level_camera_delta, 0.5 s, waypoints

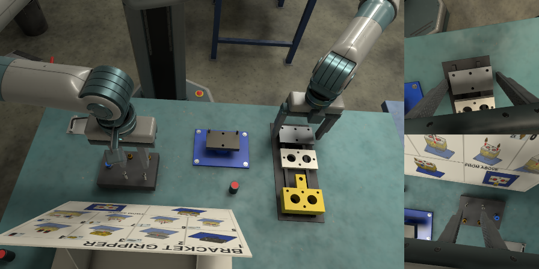R -140 637 301, 0 100 0, -100 0 5, 42. L 302 724 440, 1 100 1, 100 -1 -5, 116. Base. Camera 756, 3 86 51, 100 -3 0

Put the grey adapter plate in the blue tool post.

R500500500 L500505500500500500460 B500500500
